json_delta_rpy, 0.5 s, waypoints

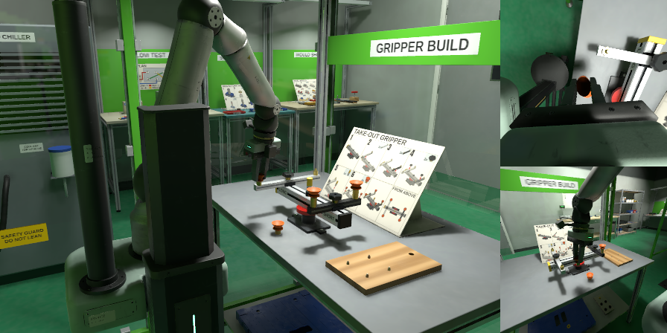R 221 -350 170, 16 5 -99, 27 -96 0, 24. Base. Camera -831 186 518, 87 -42 -26, -44 -90 -1

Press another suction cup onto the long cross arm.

{"arm": {"position": {"x": 66.4, "y": -30.9, "z": 17.9}, "rotation": {"roll": -0.1, "pitch": -0.3, "yaw": 0.0}, "grip": 0.00}, "base": {"forward": 0.2, "left": 0.0, "turn_left": 0.0}}
